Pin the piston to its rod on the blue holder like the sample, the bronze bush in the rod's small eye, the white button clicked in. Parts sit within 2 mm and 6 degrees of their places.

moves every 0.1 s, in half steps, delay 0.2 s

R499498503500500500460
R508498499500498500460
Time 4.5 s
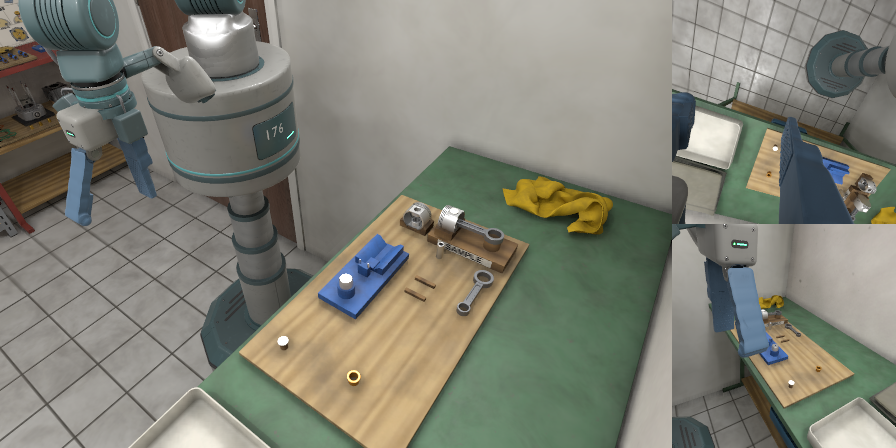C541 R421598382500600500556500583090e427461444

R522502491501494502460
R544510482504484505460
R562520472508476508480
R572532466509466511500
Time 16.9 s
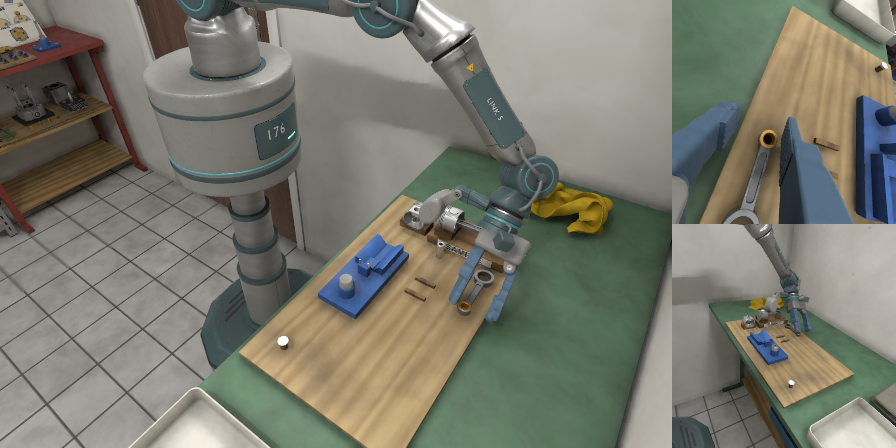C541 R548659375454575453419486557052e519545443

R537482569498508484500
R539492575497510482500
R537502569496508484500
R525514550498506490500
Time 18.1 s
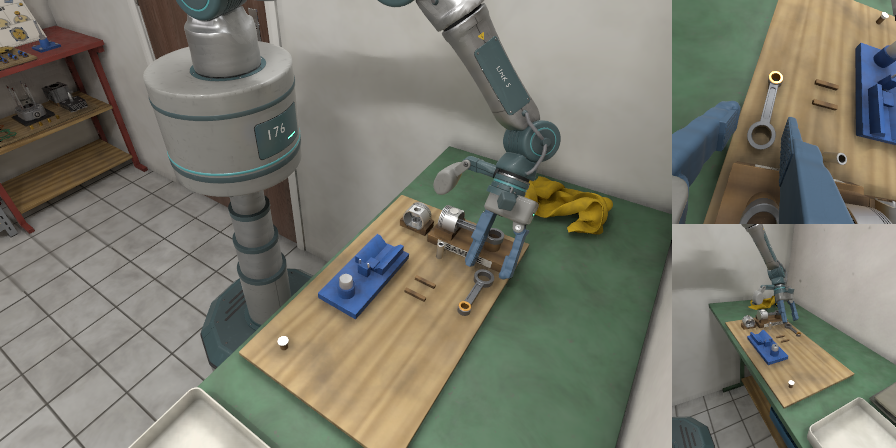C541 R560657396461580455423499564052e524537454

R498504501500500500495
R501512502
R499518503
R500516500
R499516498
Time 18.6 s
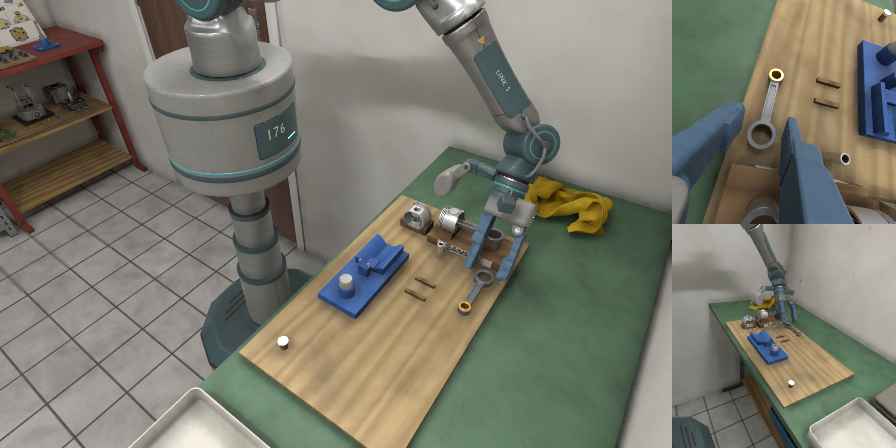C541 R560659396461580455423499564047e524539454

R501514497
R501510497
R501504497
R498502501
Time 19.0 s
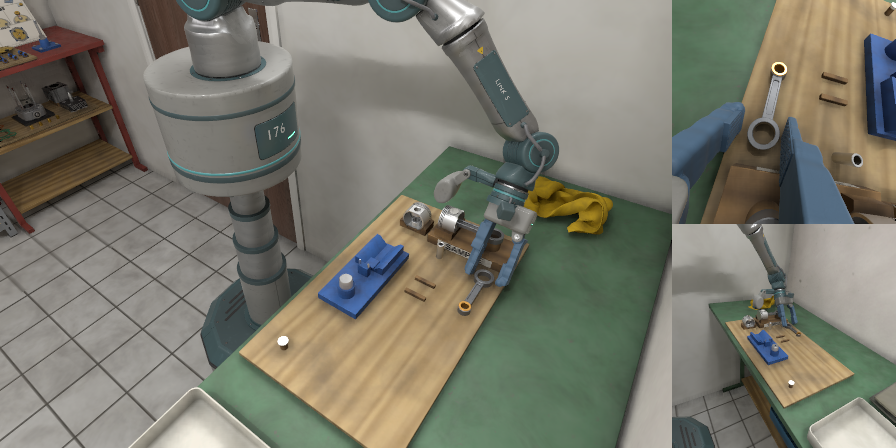C541 R561663396461580455423499564047e525543454

hold
hold
hold
R497498499499500498460
R497498499499500498460
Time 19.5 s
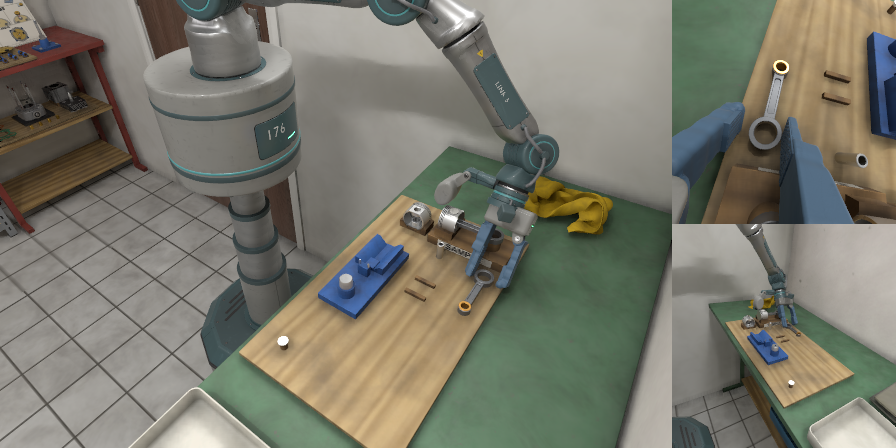C541 R561664396461580455423499564047e525544454

R496496502500500500460
R496496502500500500490
R494488500500500500490
R491474499500504500490
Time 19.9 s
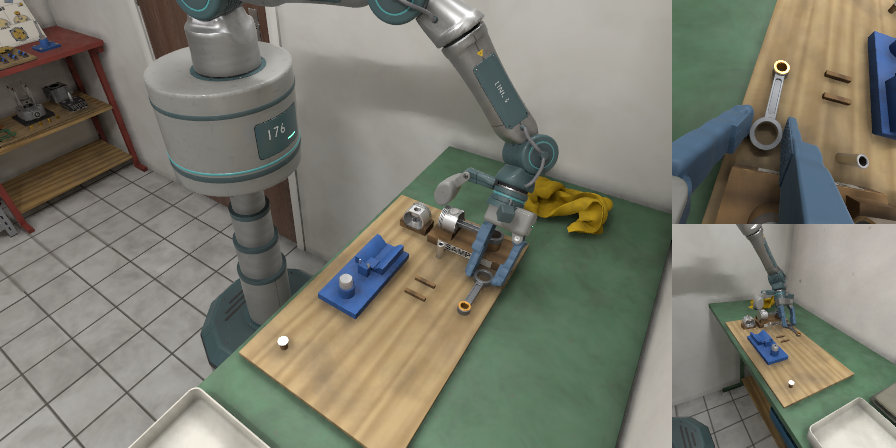C541 R561664396462580455423499564037e525544454

R480460498500516500500
R468454496500534500500
R456460494501548502500
R453466496501556502500
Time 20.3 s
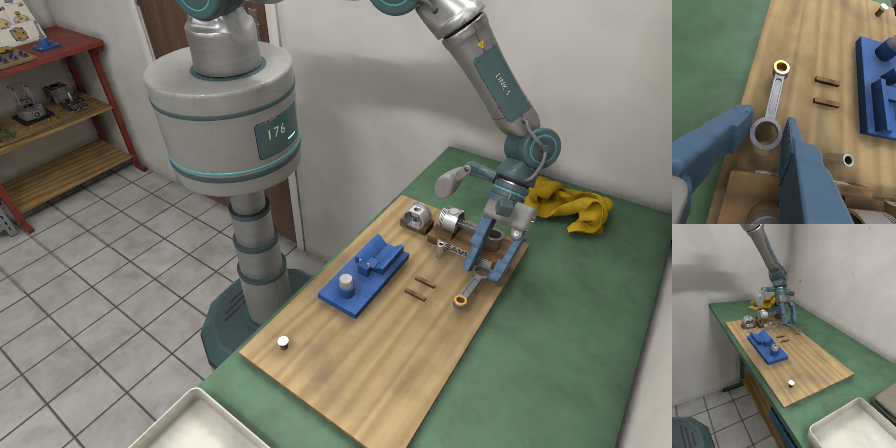C541 R558659395459581458428500570037e524540453

R453472496500560500500
R454474498500562500500
R455478497502562499500
R458482498502562499500
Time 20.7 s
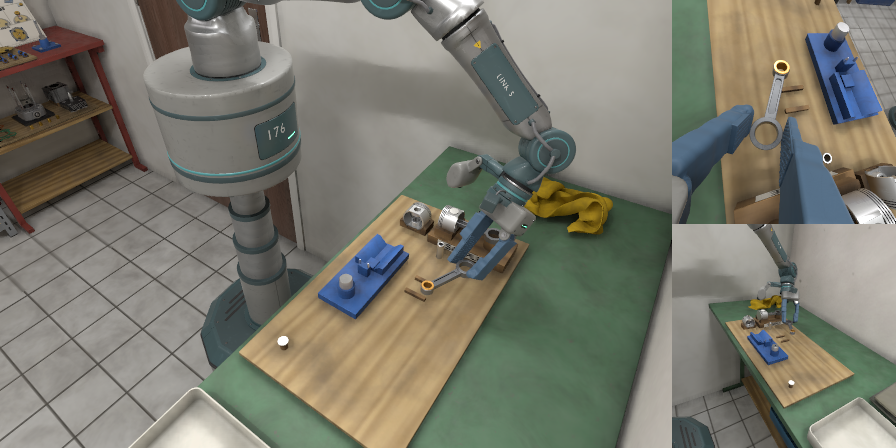C541 R549653394445581478462499592037e521540447

R461484499500564500500
R462484498501564502500
R463486500501564502500
R463488500500562500500
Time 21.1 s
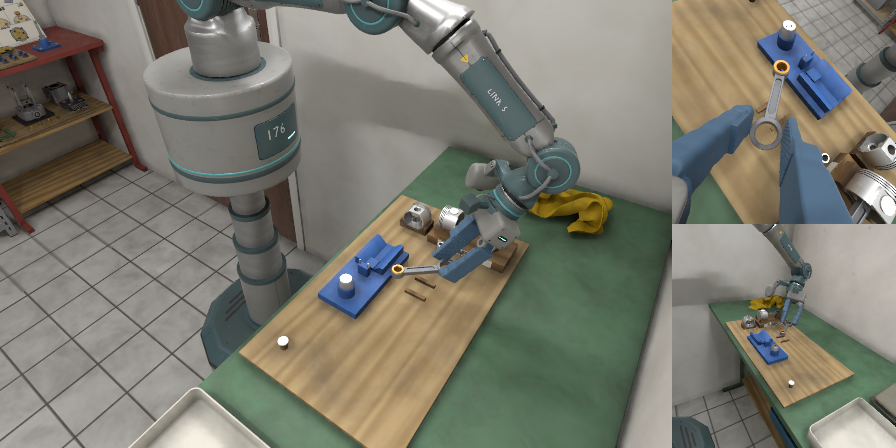C541 R541649394442581505506499600037e515543438

R465488499500562500500
R467486499502564499500
R467488499502564499500
R469488498500562500500
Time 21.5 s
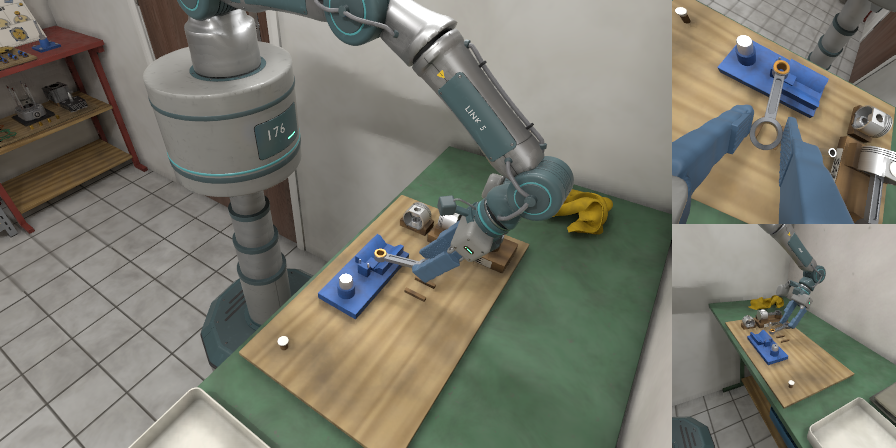C541 R535648393448581527545498589037e508544429

R470490500500562500500
R470490500500564500500
R469490498500564500500
R470490495500564500500
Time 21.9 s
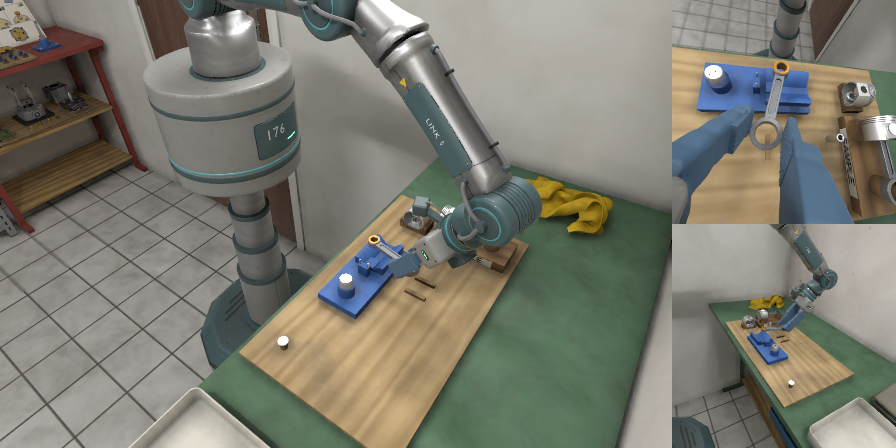C541 R528646392469581550583497556037e499539421

R469490493502562499500
R467492494502562499500
R465492493500562500500
R465494493500562500500
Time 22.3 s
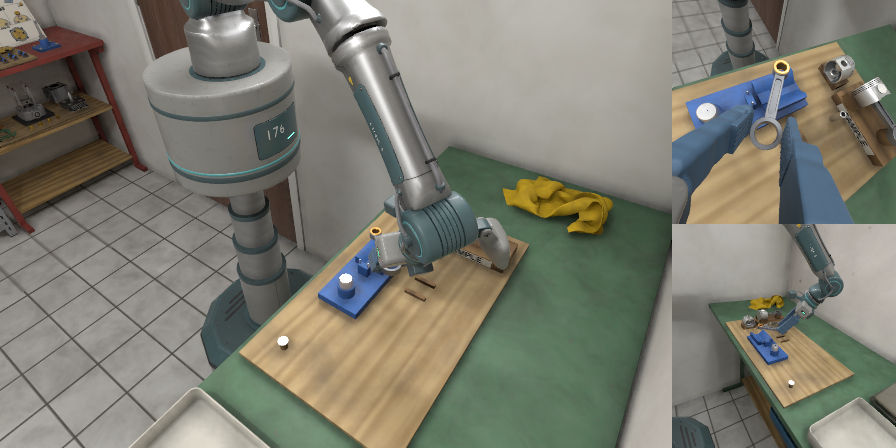C541 R522645391495581559599497513037e488530414

R463494489500560500500
R460496488500560500500
R456498488501558502500
R453502487503554501500
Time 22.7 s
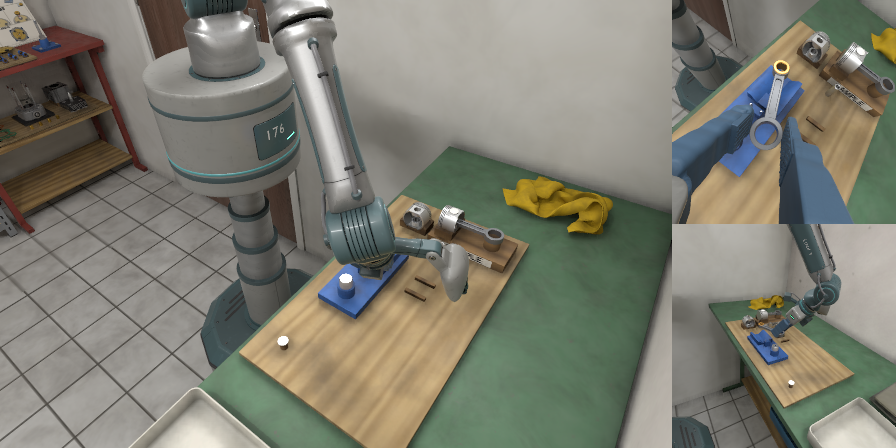C541 R514645388522580555595496468037e475521409

R456506488502542499500
R466512490500526500500
R480512498501512502500
R492506501
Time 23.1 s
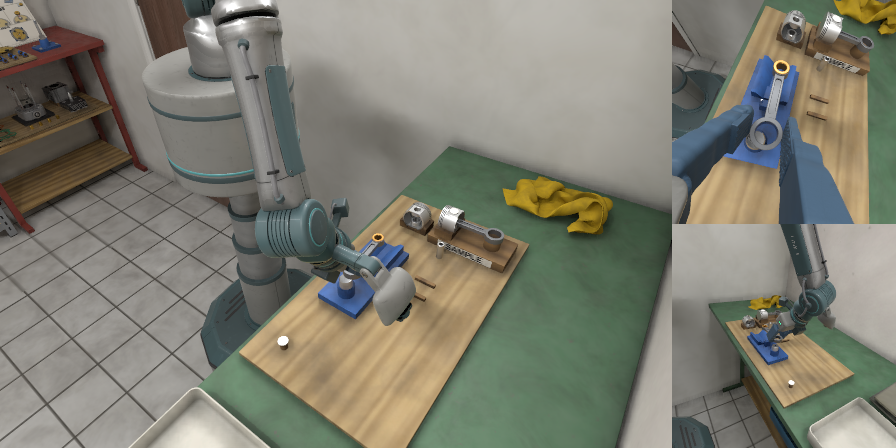C541 R505646385540580545578496438037e464515406

hold
hold
hold
hold
R499496503499500498500
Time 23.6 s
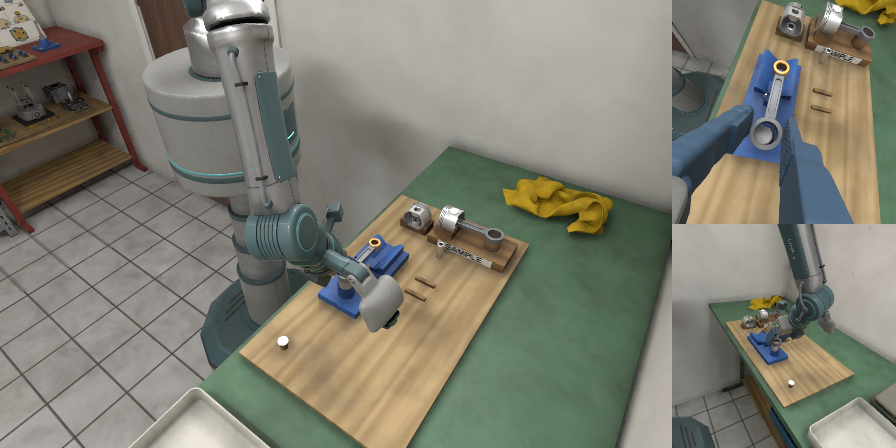C541 R504648385540580544576497435037e462516405

R502496504
hold
hold
hold
hold
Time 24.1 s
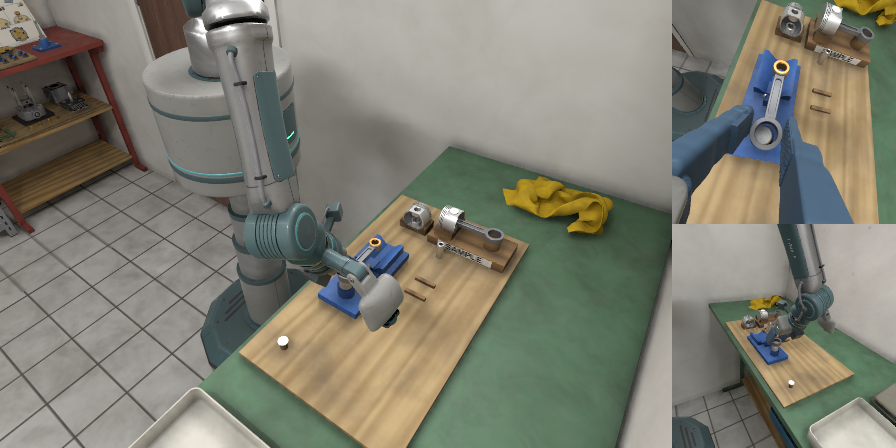C541 R504648385541580544576496435037e462515405

R496498506502500504500
R492498508500500506500
R493500505
R497502503
R499506503501500502500
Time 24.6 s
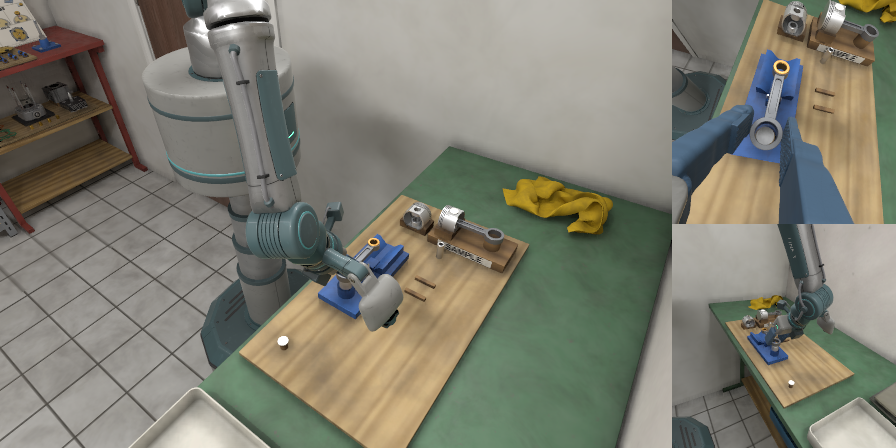C541 R503648385539581544576499435037e462515406

R501506502
R501506502
R499506503
R499508503
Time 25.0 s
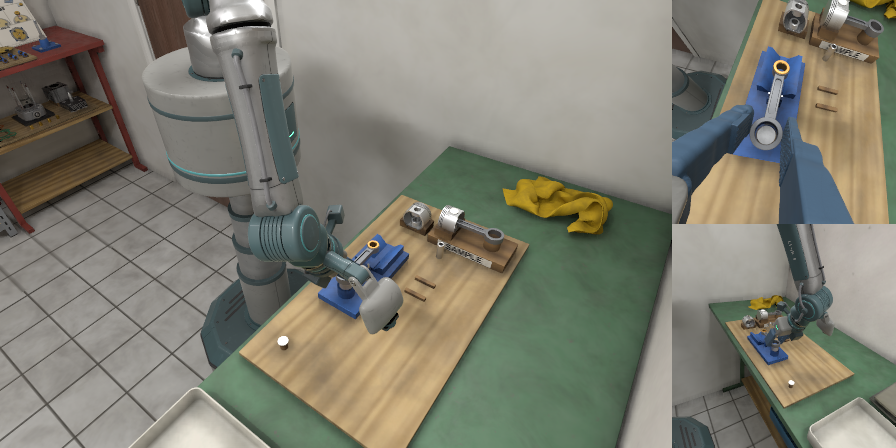C541 R503650385538581544576500435037e462516405

R500510504
R500508504
R500508504
R500508504
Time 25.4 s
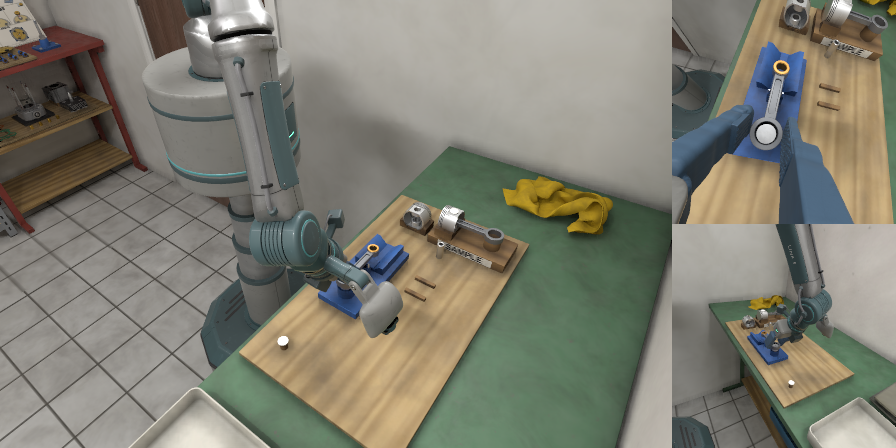C541 R503652385538581544576499435037e462518405

R500508504
hold
hold
hold
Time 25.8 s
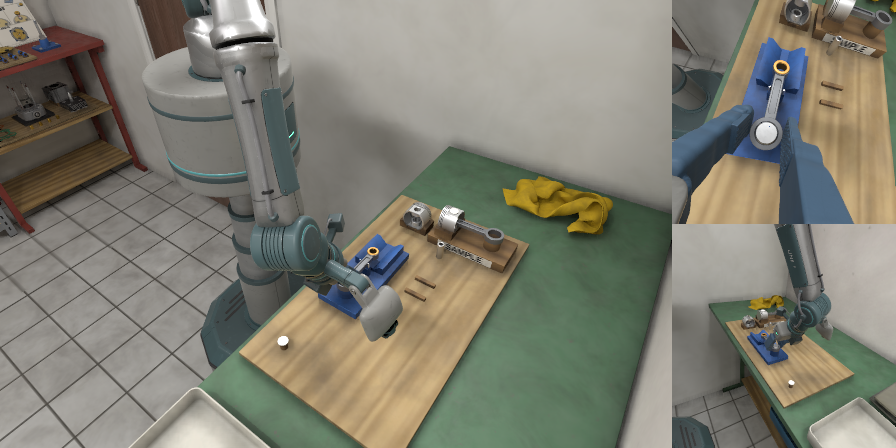C541 R503654385538581544576499435037e463520404

R500500504500500500531
hold
hold
R500498504
hold
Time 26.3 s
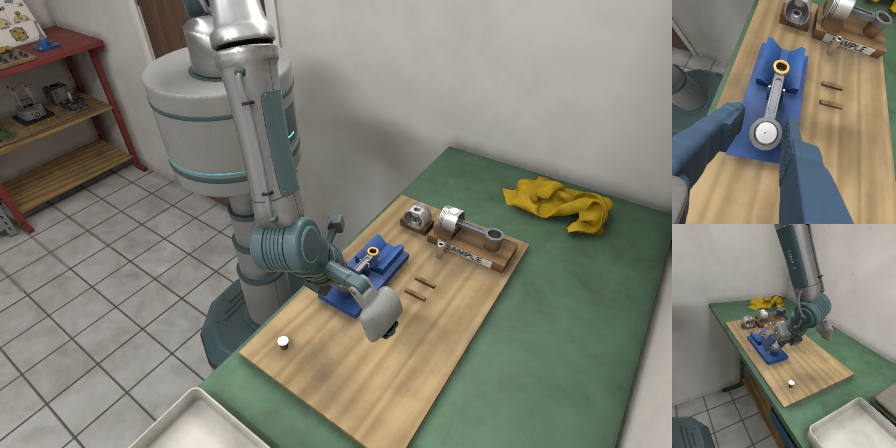C541 R503654385538581544576499435058e463520404

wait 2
R501496502
R503488501
R503476503
R510470513
R524470531
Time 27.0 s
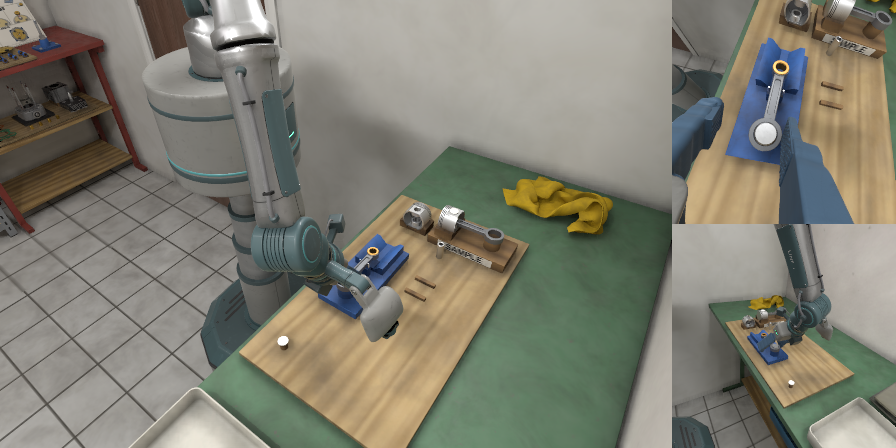C541 R503654385538581545576500435068e463520404

R544474553
R562476576499498498500
R575480592500496496500
R580482599500496496500
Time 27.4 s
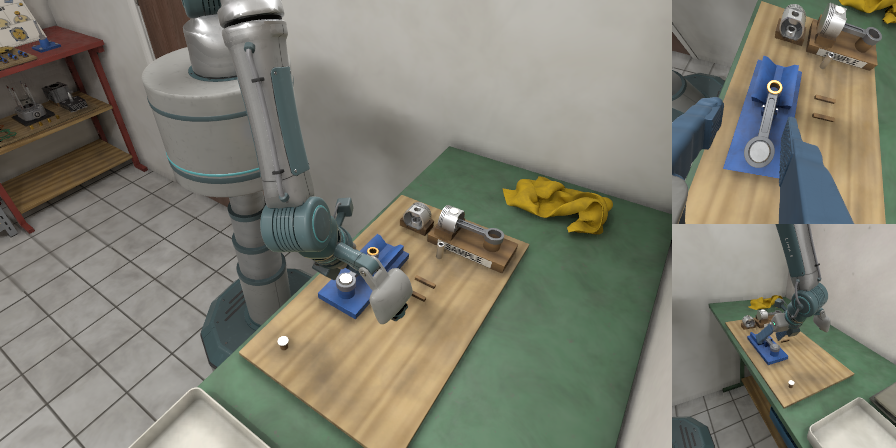C541 R508648391538581544576499435068e466514408

R580486599500496496500
R581490601500496496500
R582496600500496496500
R582500600500496496500
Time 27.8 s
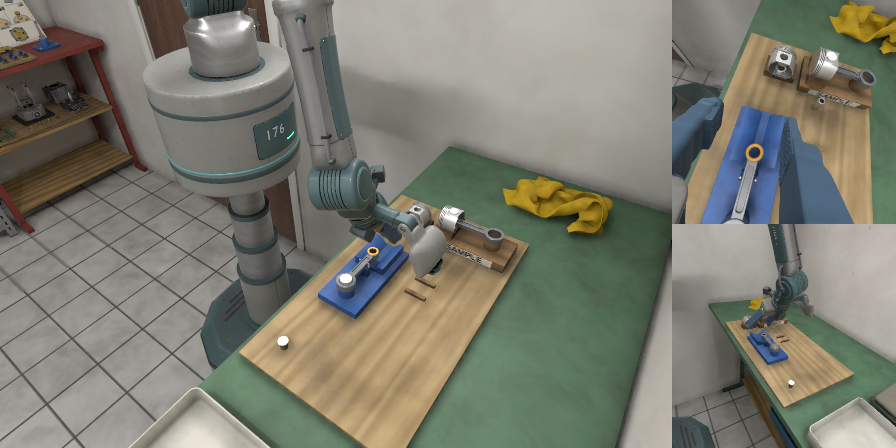C541 R524645410539580545578497437068e479507416

R575506592
R563510578500498496500
R543518556
R524522531
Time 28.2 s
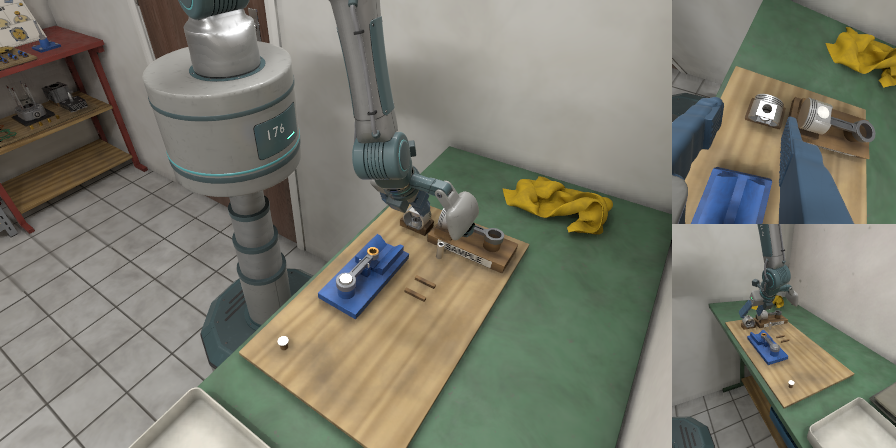C541 R541646430539580546579496439068e492506427

R510518513
R502508504
hold
hold
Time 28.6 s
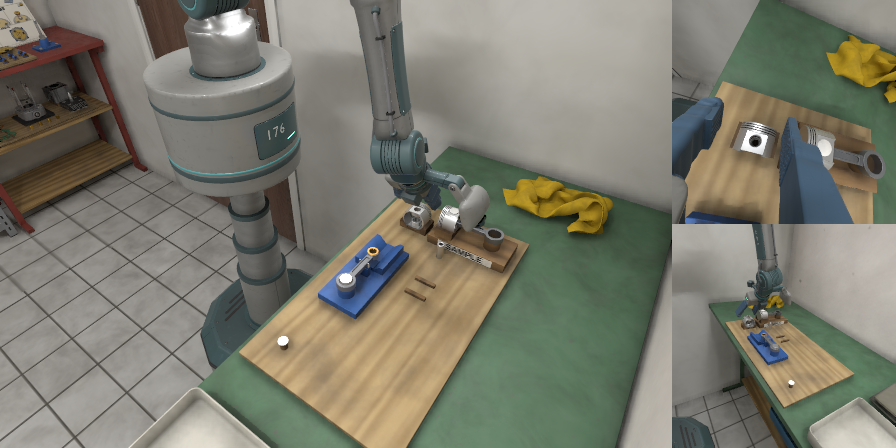C541 R547650438540579546580495440068e499509430

R499498503
hold
R501502502500500500493
R501508502
R501514502502500499500
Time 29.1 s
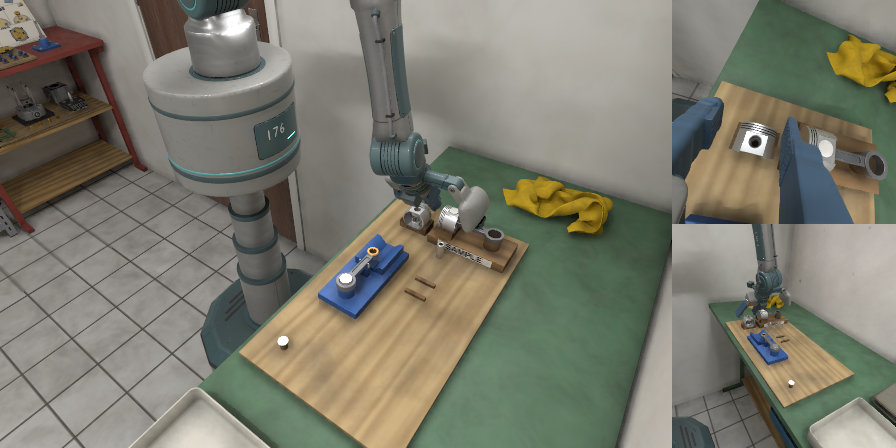C541 R548650438541579546580494440068e499510430

R500516500
R498518501
R497518503
R495516504
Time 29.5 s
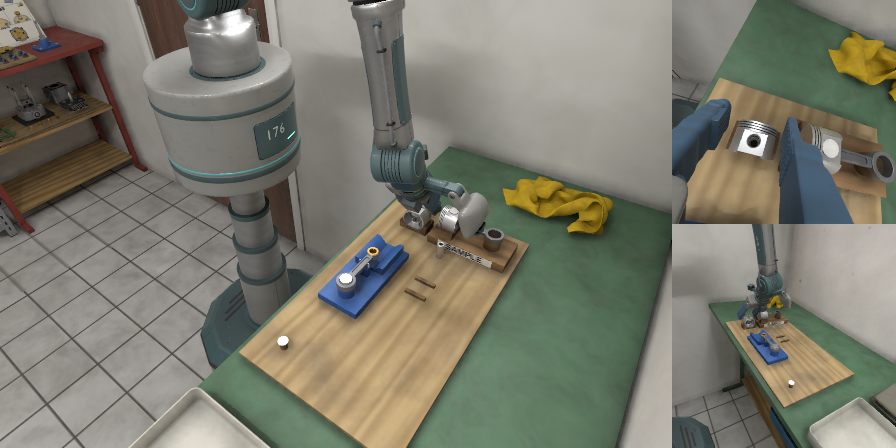C541 R548654437541578547580495440061e499513429

R495514504
R497512503
R497508503
hold
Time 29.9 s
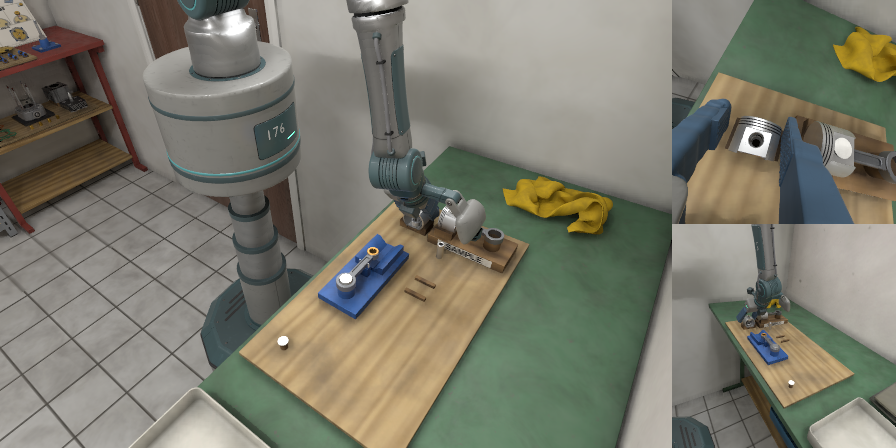C541 R547658438541578547580495440061e500516428

hold
hold
R499498503500500500460
R499498503500500500460
R499498503500500500460
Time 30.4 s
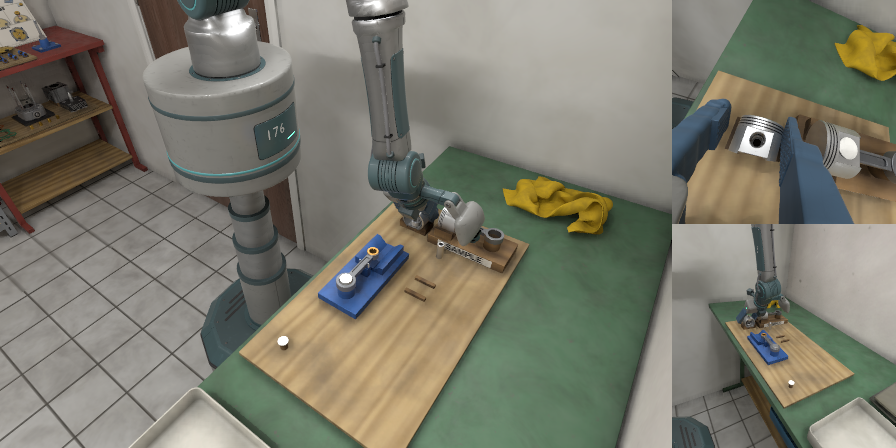C541 R547658438541578547580495440061e500517428

R499498503500500500490
R498490501500500500490
R497478499500500500490
R489466489
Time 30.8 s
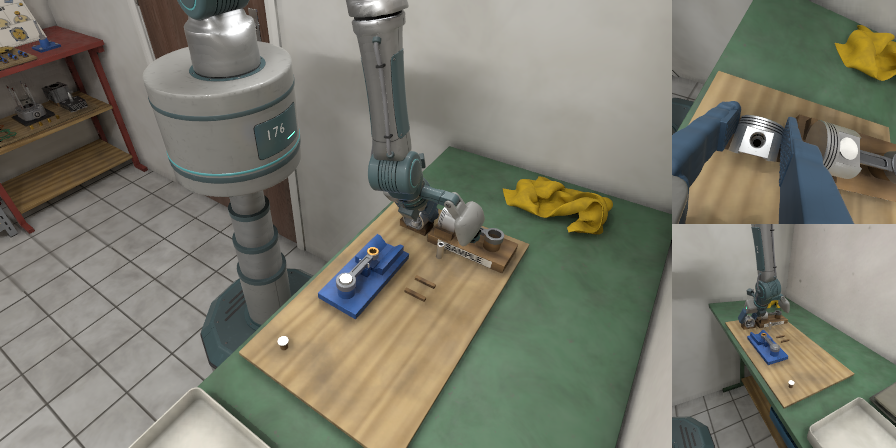C541 R547658438541578547580495440051e500517428

R473460472
R453460448
R436462425
R426470414
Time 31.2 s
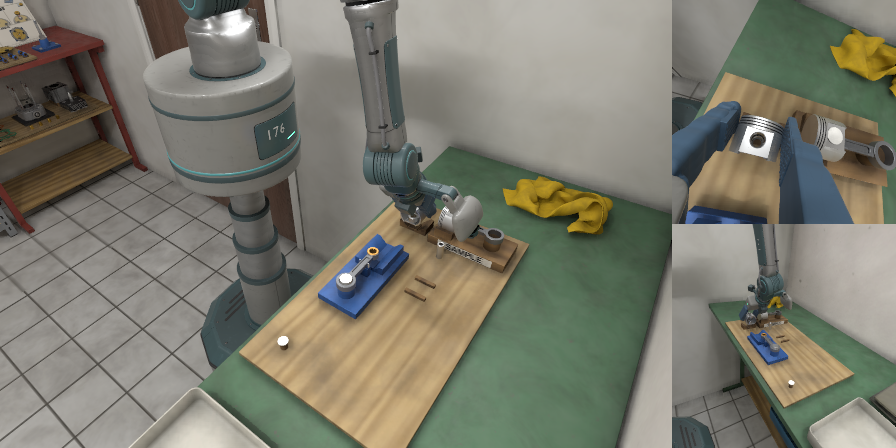C541 R544652434541578547579495440051e497512427

R426482414500502500500
R439500432
R460516456
R481520480
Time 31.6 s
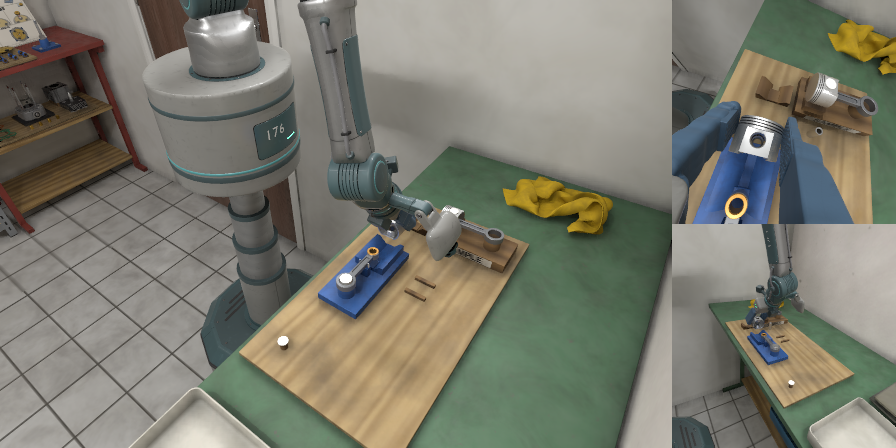C541 R529647416542578547579495439051e484509419

hold
R498500501
hold
hold
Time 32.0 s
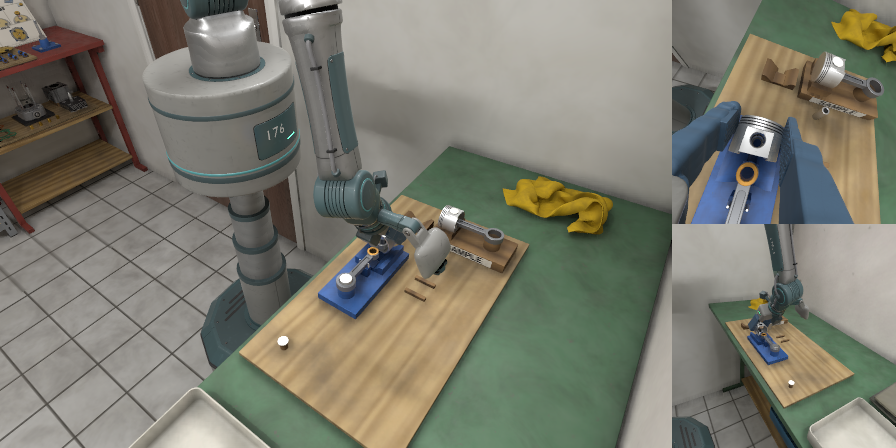C541 R525650412541578547579495439051e480512414

hold
R499498503500498500500
R496498502
R498502501
R499504503
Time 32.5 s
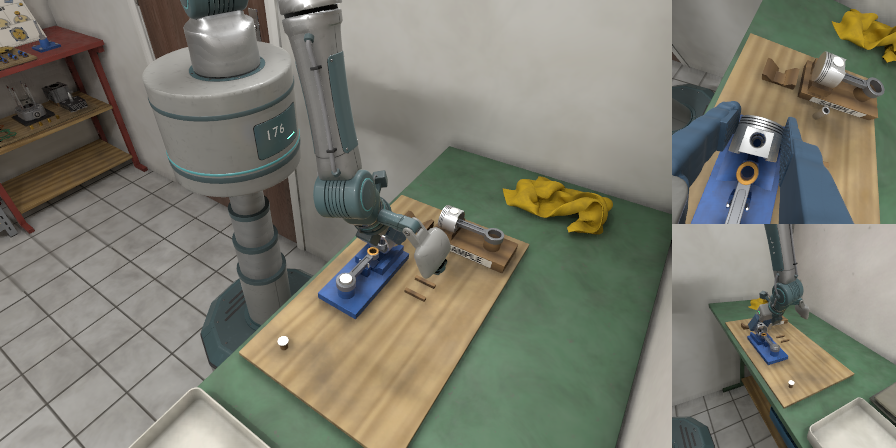C541 R525651412541578547579495439051e480512414

R500506504
R501506502
R501506502
R499506503
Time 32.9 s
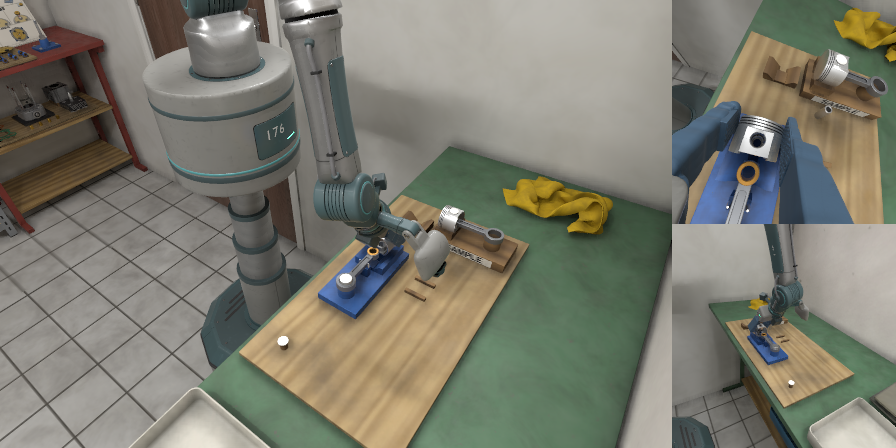C541 R525652412541578547579495439051e480514414

R499508503
R498506501
R495502498
R491498495
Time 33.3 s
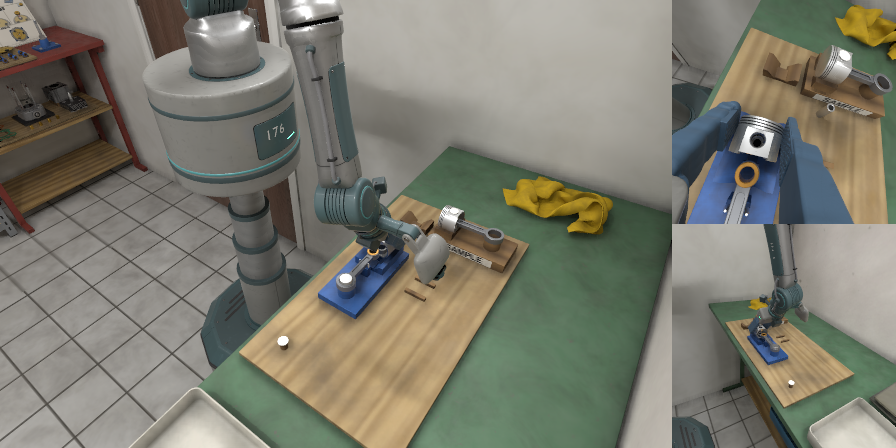C541 R525654412541578547579495439051e480515413

R491498493
R491498493
R491498495
R491498495
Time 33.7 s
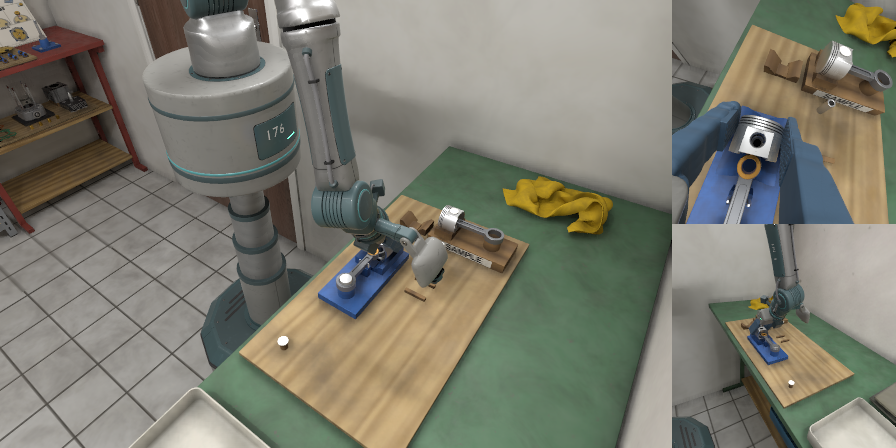C541 R524654410541578547579495439051e479516413

R491500493
R491500493
R491498493
R491498493
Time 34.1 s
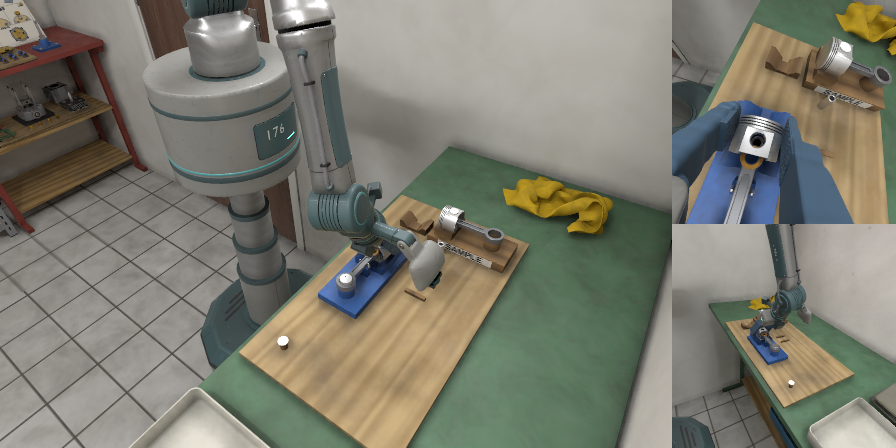C541 R522654408541578547579495439051e478516412

R491498493
R493498494
R494498496
R494498496
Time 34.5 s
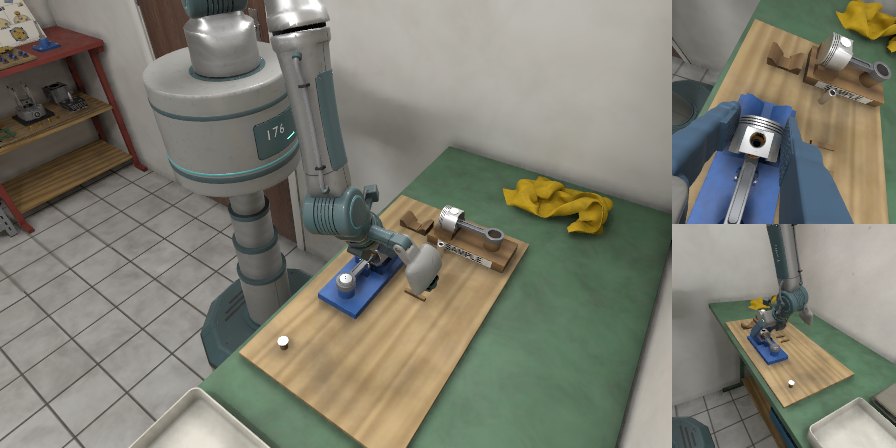C541 R521654406541578547579495439051e476517411

R494498496
hold
hold
R499496503
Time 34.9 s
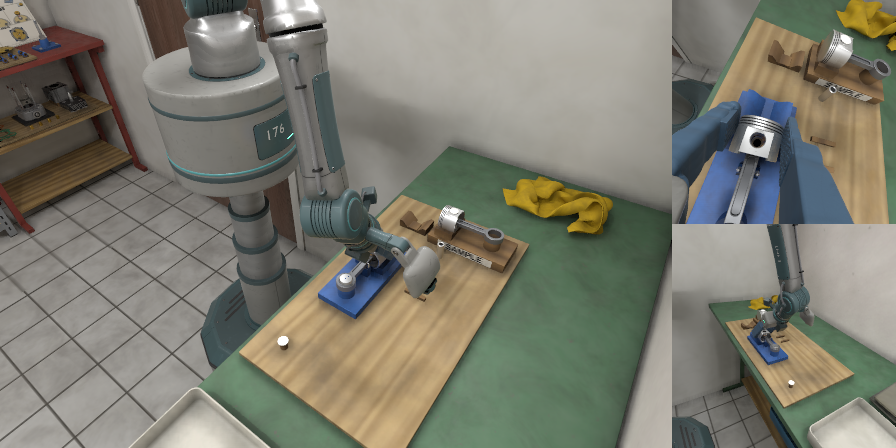C541 R520654405541578547579495439051e475517410

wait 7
R499498503500500500515
R499498503500500500508
hold
hold
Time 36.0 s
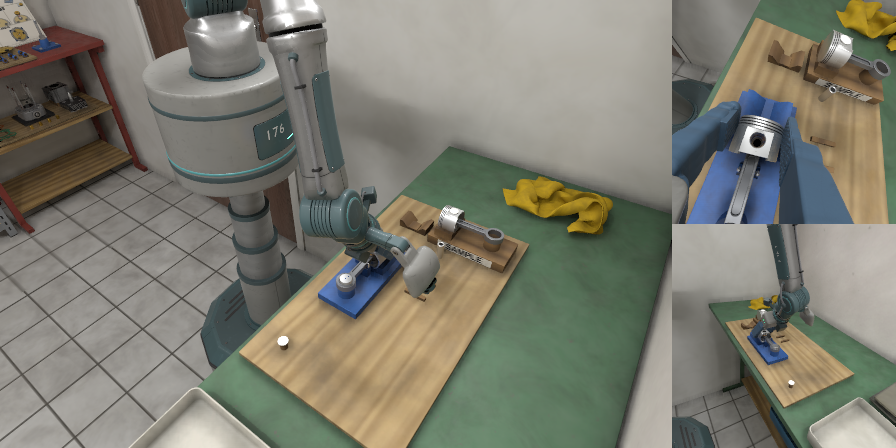C541 R520654405541578547579495439052e475517410

hold
R501498502
R503498501
R503488501
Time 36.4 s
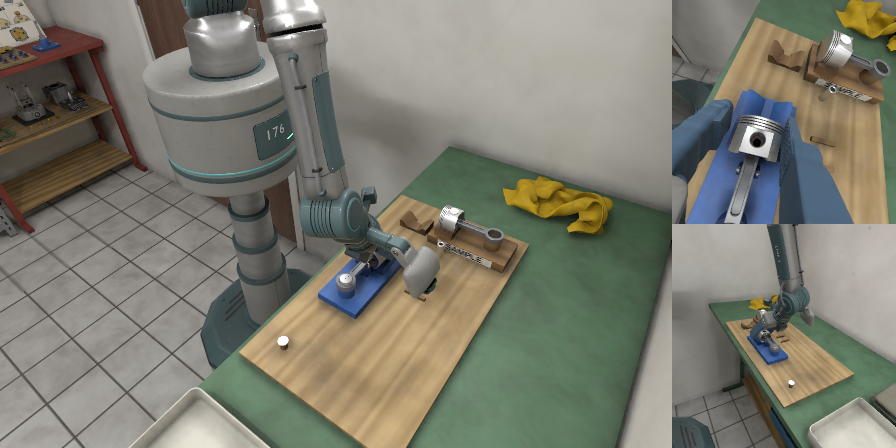C541 R520654405541578547579495439059e475517410

R503472501
R503462503500490500500
R506462508500474500500
R509470511500456500500
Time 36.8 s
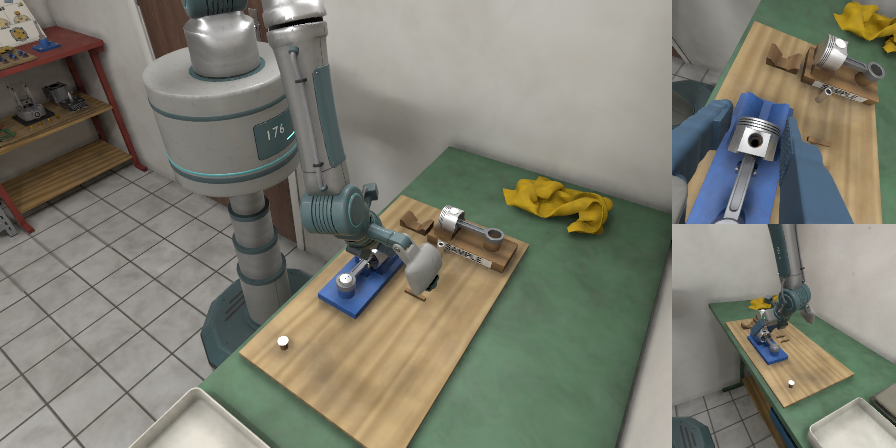C541 R521651404541578547580495440059e475515411

R510474513500440500500
R510480513503430501500
R509484511503426501500
R509490511501428502500
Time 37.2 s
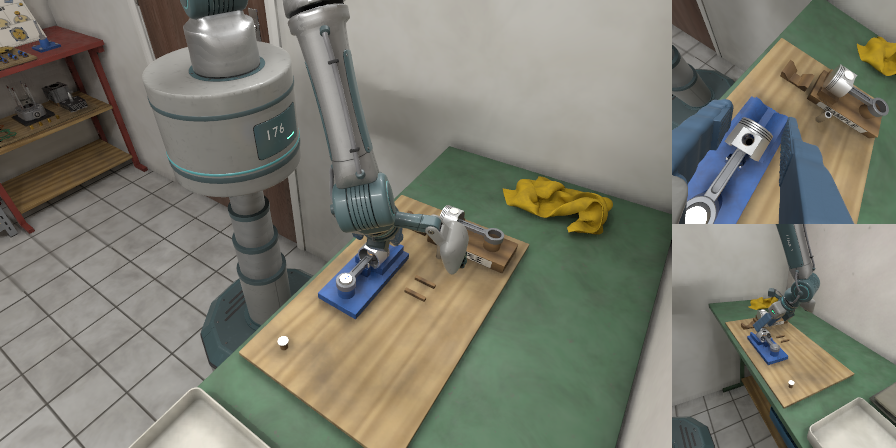C541 R522645406522578558595495470059e480514414

R509492511500428500500
R508494510500428500500
R508496508500428500500
R508498508499428503500
